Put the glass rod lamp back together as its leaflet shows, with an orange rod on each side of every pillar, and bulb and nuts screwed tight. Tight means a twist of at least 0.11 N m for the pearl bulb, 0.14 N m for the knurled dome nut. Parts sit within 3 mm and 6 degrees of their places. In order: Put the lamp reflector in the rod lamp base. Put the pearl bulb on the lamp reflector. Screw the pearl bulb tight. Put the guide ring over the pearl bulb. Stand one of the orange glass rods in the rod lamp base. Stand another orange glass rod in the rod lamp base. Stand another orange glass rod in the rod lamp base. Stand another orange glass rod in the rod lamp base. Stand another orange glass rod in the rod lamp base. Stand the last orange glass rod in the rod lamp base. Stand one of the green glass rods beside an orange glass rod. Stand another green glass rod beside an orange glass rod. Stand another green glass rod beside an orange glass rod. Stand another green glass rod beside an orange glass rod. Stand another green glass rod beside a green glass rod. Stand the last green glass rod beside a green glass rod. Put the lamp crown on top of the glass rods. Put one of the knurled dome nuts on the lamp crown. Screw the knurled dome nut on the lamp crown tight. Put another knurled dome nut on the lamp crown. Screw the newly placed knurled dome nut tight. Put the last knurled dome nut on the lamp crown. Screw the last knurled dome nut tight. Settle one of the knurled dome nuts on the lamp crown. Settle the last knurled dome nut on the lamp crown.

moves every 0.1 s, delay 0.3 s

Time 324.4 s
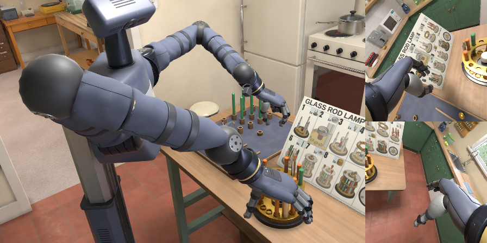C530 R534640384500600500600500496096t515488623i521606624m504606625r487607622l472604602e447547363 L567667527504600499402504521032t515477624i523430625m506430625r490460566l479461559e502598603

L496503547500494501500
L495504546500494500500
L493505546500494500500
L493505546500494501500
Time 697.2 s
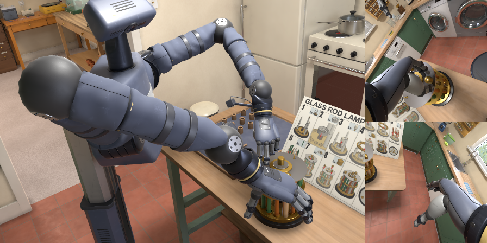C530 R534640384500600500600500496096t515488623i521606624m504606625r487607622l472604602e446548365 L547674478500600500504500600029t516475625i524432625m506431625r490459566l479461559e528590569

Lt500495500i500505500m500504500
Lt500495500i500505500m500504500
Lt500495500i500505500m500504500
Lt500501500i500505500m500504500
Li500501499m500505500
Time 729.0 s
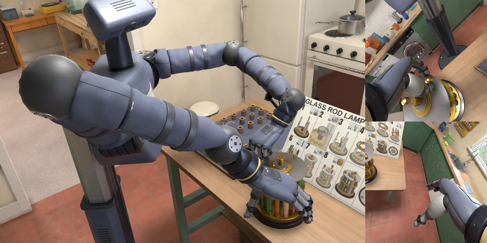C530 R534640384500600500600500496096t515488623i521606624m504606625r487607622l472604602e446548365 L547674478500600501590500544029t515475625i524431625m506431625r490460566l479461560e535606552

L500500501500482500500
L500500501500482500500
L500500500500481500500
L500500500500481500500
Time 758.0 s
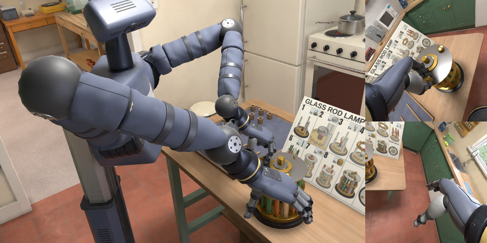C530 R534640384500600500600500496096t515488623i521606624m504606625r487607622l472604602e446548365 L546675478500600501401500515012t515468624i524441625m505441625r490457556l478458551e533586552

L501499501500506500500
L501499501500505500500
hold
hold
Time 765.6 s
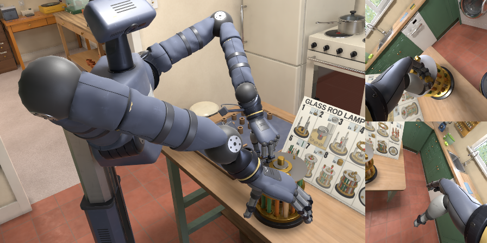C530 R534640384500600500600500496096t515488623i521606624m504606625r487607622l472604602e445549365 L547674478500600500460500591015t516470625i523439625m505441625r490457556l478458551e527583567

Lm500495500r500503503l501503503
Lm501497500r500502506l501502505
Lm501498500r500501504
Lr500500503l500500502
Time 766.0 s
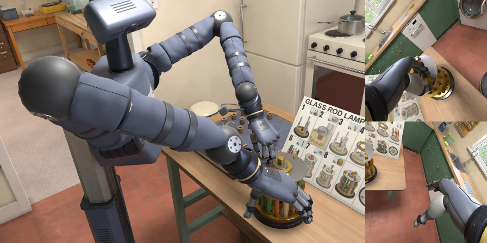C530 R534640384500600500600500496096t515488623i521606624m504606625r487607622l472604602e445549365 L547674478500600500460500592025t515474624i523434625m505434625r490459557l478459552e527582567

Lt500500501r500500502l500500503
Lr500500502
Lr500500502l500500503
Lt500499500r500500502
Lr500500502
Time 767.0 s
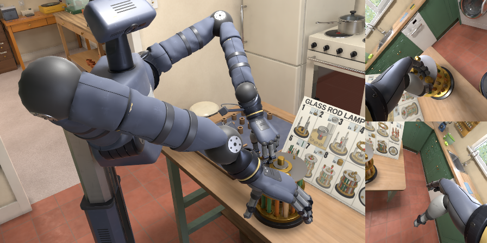C530 R534640384500600500600500496096t515488623i521606624m504606625r487607622l472604602e445549365 L547674478500600500458500591026t515474625i523433625m506433625r490460565l478461559e527583567

L500495500500487500500
L500495500500488500500
L499496499500488500500
L500498500500488500500
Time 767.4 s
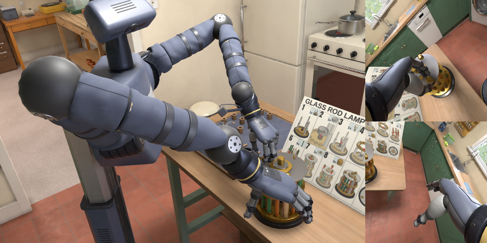C530 R534640384500600500600500496096t515488623i521606624m504606625r487607622l472604602e445549365 L547672478500600500444500583026t515474625i523433625m506432625r490460566l478461560e527587570

L500498499500488500500
L500499499500488500500
L500500500500488500500
L500501501500487500500
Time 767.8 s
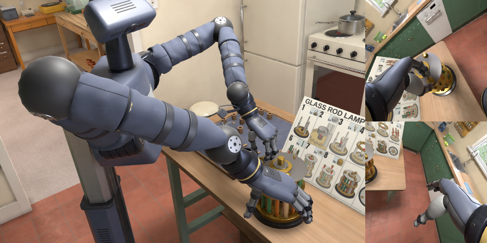C530 R534640384500600500600500496096t515488623i521606624m504606625r487607622l472604602e445549365 L547671478500600500430500571026t515474625i523433625m506432625r490460566l478461560e528589569

L500500501500486500500
L499500500500486500500
L499500500500488500500
L500500500500488500500
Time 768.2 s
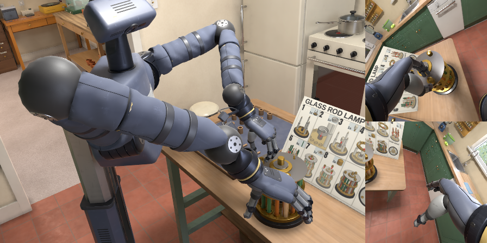C530 R534640384500600500600500496096t515488623i521606624m504606625r487607622l472604602e445549365 L547671478500600500418500558026t515474625i523433625m506432625r490460566l478461560e529591568

L501500500501488500500
L500501500501488500500
L500501500500488500500
L500501500500487500500
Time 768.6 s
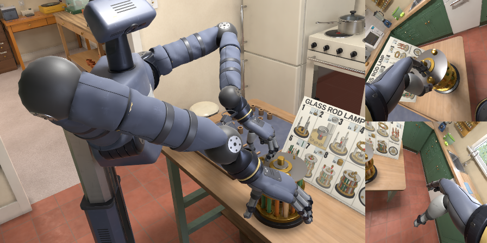C530 R534640384500600500600500496096t515488623i521606624m504606625r487607622l472604602e445549365 L547671478500600500408500539026t515474625i523433625m506432625r490460566l478461560e531593563

L500501500500485500500
L500502500500484500500e505500483
Re501500499 L500502500501483500500
L500502500501482499500
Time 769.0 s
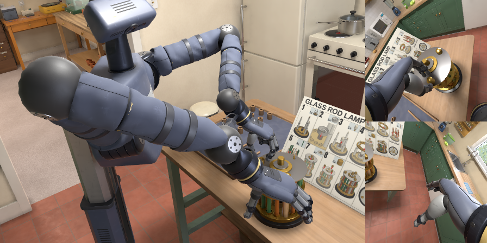C530 R534640384500600500600500496096t515488623i521606624m504606625r487607622l472604602e445549365 L547672478500600500402500519026t515474625i523433625m506432625r490460566l478461560e533595559

L499502500500482500500
L500500500500482500500
L500502501500482500500
L500502501500483500500
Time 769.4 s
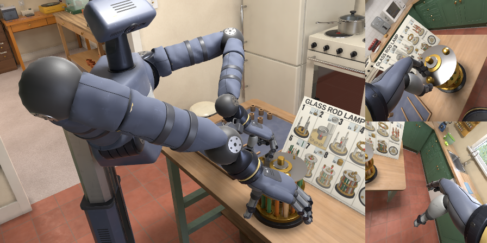C530 R534640384500600500600500496096t515488623i521606624m504606625r487607622l472604602e445549365 L547673478500600500400500493026t515474625i523433625m506432625r490460566l478461560e535596551

L501501500500483500500
L500501500501482500500
L499501500501482500500
L499501500500482500500
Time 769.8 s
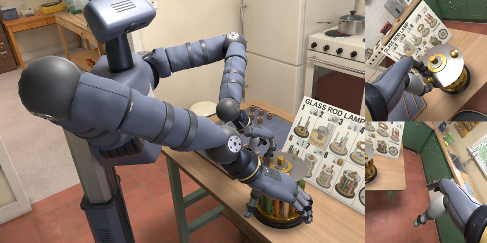C530 R534640384500600500600500496096t515488623i521606624m504606625r487607622l472604602e445549365 L547673478500600499406500467026t515474625i523433625m506432625r490460566l478461560e536599545

L500501500500482500500
L500501500500483500500
L499501500500484500500e500502488
L499501499500485500500e499495487
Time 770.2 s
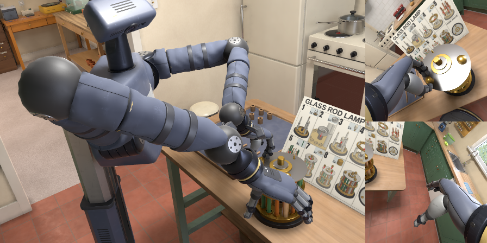C530 R534640384500600500600500496096t515488623i521606624m504606625r487607622l472604602e445549365 L547674478500600500419500442026t515474625i523433625m506432625r490460566l478461560e536602539

Re500500500 L500500499500487500500e499493488
L500499500500490500500
L500500501500493500500e499494494
Re500501499
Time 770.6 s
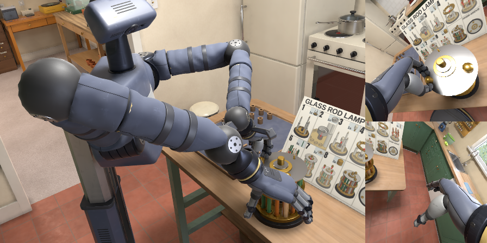C530 R534640384500600500600500496096t515488623i521606624m504606625r487607622l472604602e445549365 L546674478500600500434500425026t515474625i523433625m506432625r490460566l478461560e536601534

L501499500500499500500
hold
hold
hold
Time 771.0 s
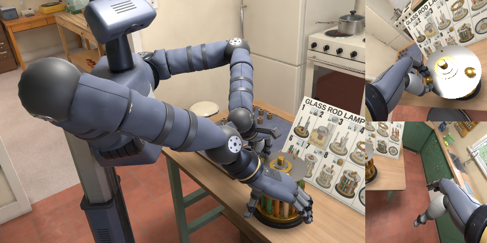C530 R534640384500600500600500496096t515488623i521606624m504606625r487607622l472604602e445549365 L547674478500600500439500421026t515474625i523433625m506432625r490460566l478461560e536599533

Lt500494500i500505500m500505500
hold
Li500505500m500505500
Lt500500499i500505500m500505500
Li500505500m500505500
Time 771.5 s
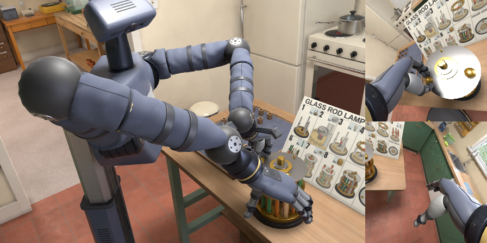C530 R534640384500600500600500496096t515488623i521606624m504606625r487607622l472604602e445549365 L547674478500600500439500421020t515471625i523436625m506436625r490460566l478461560e536599532

Li500503500m500501500
Lt501488497i499503498m500503498r500500499l501500499
Lt502477494i499506497m499506496r500500497l501500497
Lt503471490i498510496m499510495
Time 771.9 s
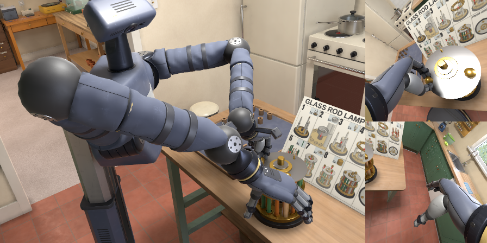C530 R534640384500600500600500496096t515488623i521606624m504606625r487607622l472604602e445549365 L547674478500600500439500421017t515473624i524440626m507440626r490460566l478461560e536599533

Lr500500497
L500500501t503475491i498511496m500511495r500500497l500500498
L500500501500501500500i498512496l501500498
L500500502500503500500r500500497l501499498
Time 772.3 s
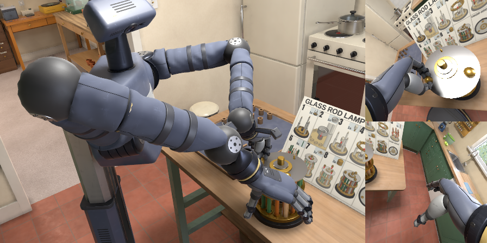C530 R534640384500600500600500496096t515488623i521606624m504606625r487607622l472604602e445549365 L547674478500600500439500421014t515468624i523440625m506439625r490460563l479461557e536599532

L500500501500505500500r500499497l500499498
L500500501501507500500
L501500501500508500500t501476491r500499497l500500498
L501500501500506500500
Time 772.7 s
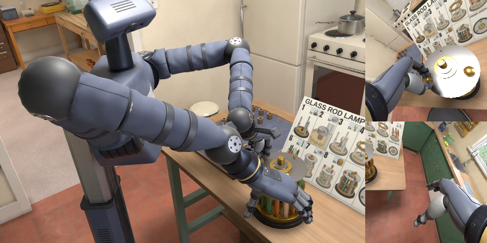C530 R534640384500600500600500496096t515488623i521606624m504606625r487607622l472604602e445549365 L546674478500600500435500424013t516468624i524440625m507439625r490460560l479460554e536599533

L501500501500504500500r500499498l500499498
hold
hold
Lr499498499l500499499
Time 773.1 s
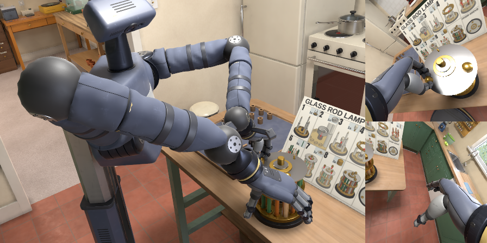C530 R534640384500600500600500496096t515488623i521606624m504606625r487607622l472604602e445549365 L546674478500600500429500429013t517468624i524440625m507440625r490459557l479460552e536598534

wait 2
L501500501500502500500
L501499501500505500500t499475491
L501499501500507500500
L501500501500508500500
L501500501500507500500
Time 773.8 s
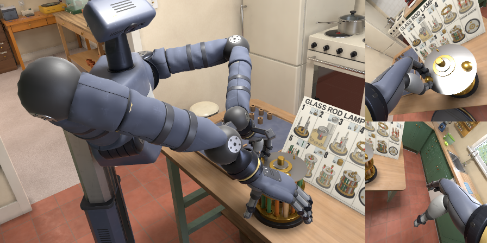C530 R534640384500600500600500496096t515488623i521606624m504606625r487607622l472604602e445549365 L546674478500600500427500432013t517468624i524440625m506440624r490457556l478458551e536597535

L500499500500505499500t497475490m499509496
hold
L501500500500501500500
Lt495476490
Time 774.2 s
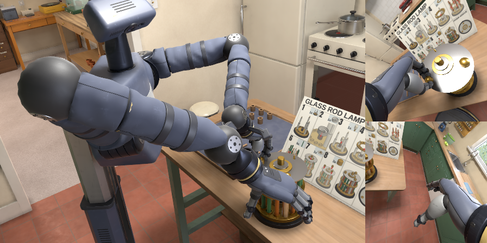C530 R534640384500600500600500496096t515488623i521606624m504606625r487607622l472604602e445549365 L546674478500600500420500439013t518468624i523440625m506441624r490457556l478458551e536596536

hold
hold
Lt496482494i499509497m500507497
Lt499494498i500503499m500502499
Lt500501500i500499500m500499500
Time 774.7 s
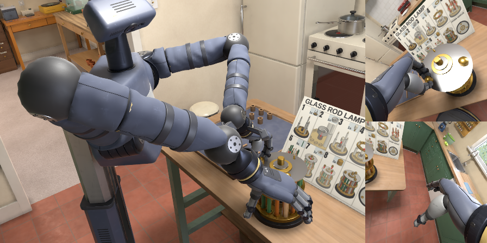C530 R534640384500600500600500496096t515488623i521606624m504606625r487607622l472604602e445549365 L546674478500600500420500440013t518468624i524440625m505441624r490457556l478458551e536596536

Lt500502500i500498500m500498500
Lt500503500i499496500m500496500
Lt499503500i500496500m500496500
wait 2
Lt499500500i500499500m501499500r500502504l500502504
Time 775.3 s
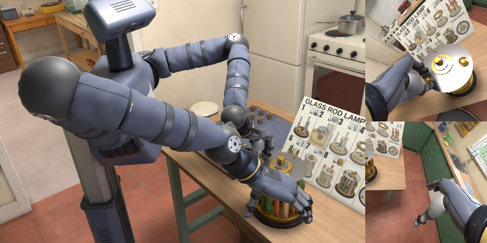C530 R534640384500600500600500496096t515488623i521606624m504606625r487607622l472604602e445549365 L547674478500600500420500441019t518472624i523437625m505438625r490457556l478458551e536596536

Lt498500500m501499501l500501503
Lm501498501r500502507l501502506
Lt498500500r500500504l500500503
Lr500500503l500500503
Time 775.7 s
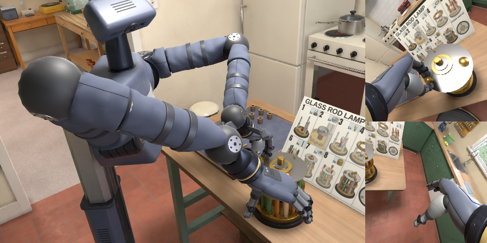C530 R534640384500600500600500496096t515488623i521606624m504606625r487607622l472604602e445549365 L547674478500600500420500441023t517473624i524434626m506435625r490458557l478459552e536596536

Lr500500502l500500502
L500500501500499500500r500500502
L500500501500497500500r500500502
L499500500500494500500r500500502l501500501
L499501500500493500500
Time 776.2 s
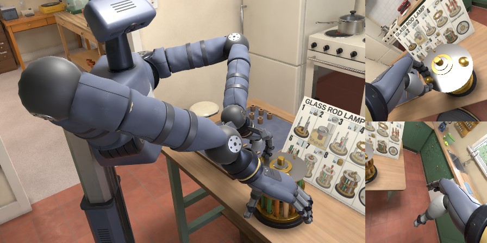C530 R534640384500600500600500496096t515488623i521606624m504606625r487607622l472604602e445549365 L547674478500600500420500441024t515473624i523434626m506434626r490459563l478460558e536596536

L500501500500493500500r500501501
L500501500500494500500l500501501
L499501500500495500500
L499500501500496500500
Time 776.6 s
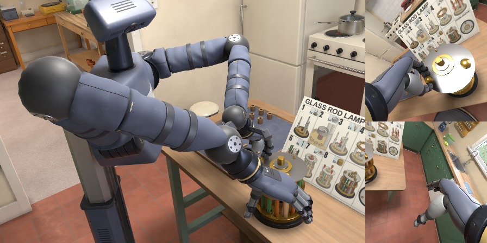C530 R534640384500600500600500496096t515488623i521606624m504606625r487607622l472604602e445549365 L546674478500600500425500434024t515473624i523434626m506434626r490459565l479460559e536597535

hold
L500500500
hold
hold
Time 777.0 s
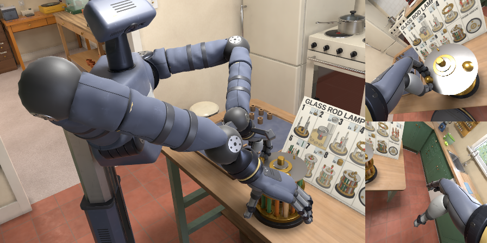C530 R534640384500600500600500496096t515488623i521606624m504606625r487607622l472604602e445549365 L546675478500600500430500429024t515473624i523434626m506434626r490460566l479461560e536598534

Lt500495500i500505500m500505500
hold
Lt500495500i500506500m500506500
Lt500501500i500506500m500506500
Lt500501500i500501500m500506500
Li500500499m500506499
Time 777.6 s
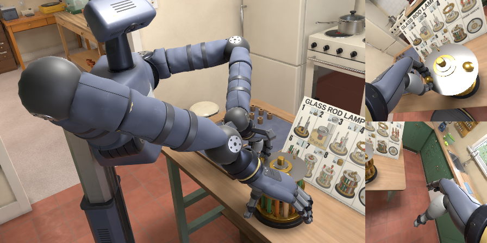C530 R534640384500600500600500496096t515488623i521606624m504606625r487607622l472604602e445549365 L546675478500600500430500429018t515470625i524438626m506438626r490460566l479461560e536598534

Lt501488497i499506498m500503498r500500499l500500499
Lt502478494i498511497m500506496r500500497l501500497
Lt501482495i499509498m500505497
Lt501482494i498510496m499507496r500500497
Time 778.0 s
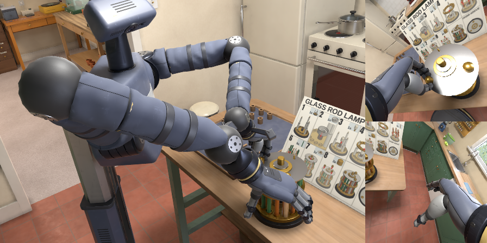C530 R534640384500600500600500496096t515488623i521606624m504606625r487607622l472604602e445549365 L546675479500600500430500429017t515472625i524439626m506442626r490460566l479461560e536598534

Lt502482494i498511496m499508496r500500497l501499497
hold
Lr500500497
Lr500499497l500500498
hold
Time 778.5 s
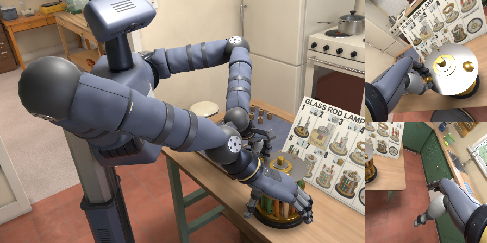C530 R534640384500600500600500496096t515488623i521606624m504606625r487607622l472604602e445549365 L546675478500600500430500429013t515469624i524440626m506442625r490460561l479460555e536598534

Lr500499497l500500498
L500499500500502500500
L500500501500504500500
L500499501500506500500m500507497r500499499l500499499
L500499501500507500500
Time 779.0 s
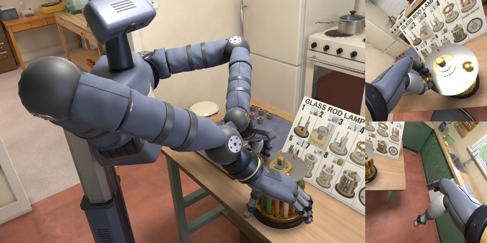C530 R534640384500600500600500496096t515488623i521606624m504606625r487607622l472604602e445549365 L546675478500600500430500429013t515469624i524440626m506442625r490459558l479460553e536598534

L500499500499506500500
L500499500499504500500t500481494r500499499l500499499
hold
L500499500500501500500t500479493i498512496m500507497
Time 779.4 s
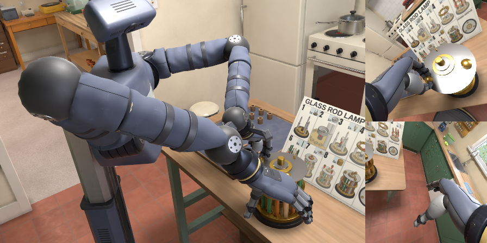C530 R534640384500600500600500496096t515488623i521606624m504606625r487607622l472604602e445549365 L546675478500600500423500436013t516469624i524440626m506443625r490458557l479459551e536597536

Lt500476491i498514495m500508496
Lt501474490i497515495m499510495
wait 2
L500499500t500475490
hold
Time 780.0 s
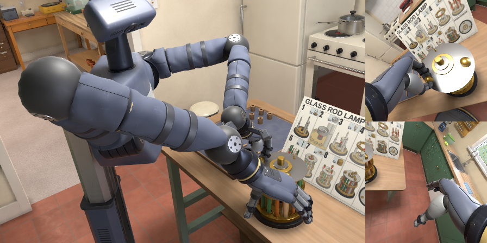C530 R534640384500600500600500496096t515488623i521606624m504606625r487607622l472604602e445549365 L546675478500600500422500438012t516468624i524440626m505443625r490458556l478458551e536597536

L500498501
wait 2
L500498500500502500500
L500498500500504500500
L500498501500506501500
L500498501500507501500
L500498501500506500500
L500498501500505500500t499475490i498515494m501508496
